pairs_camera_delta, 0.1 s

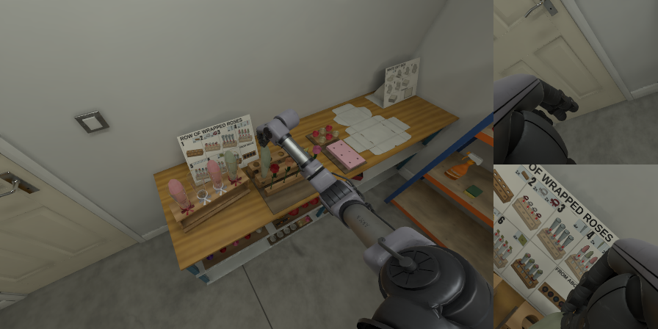R 77 -96 895, 1 63 78, -58 -63 52, 0, tips 15 39 124, 21 51 126, 5 51 125, -12 42 56, -28 39 52. L -475 528 464, 0 61 79, 74 53 -41, 96, tips 15 12 123, 26 -105 124, 5 -106 125, -16 -106 122, -40 -102 103. Base. Head -48 52. Camera 944, 0 -61 -79

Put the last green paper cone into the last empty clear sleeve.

R: position x=+0 y=-9 z=-12 rotation rx=-0.1 ry=+0.0 rz=+0.0 grip=+1 thumb thumb_x=+1 thumb_y=+8 thumb_z=-3 index index_x=-1 index_y=-6 index_z=-2 middle middle_x=+0 middle_y=-4 middle_z=-2 ring ring_x=+0 ring_y=+1 ring_z=-1 little little_x=+0 little_y=+1 little_z=-1 | L: position x=+0 y=+0 z=+0 | base forward=+0 left=+0 turn_left=+0.0
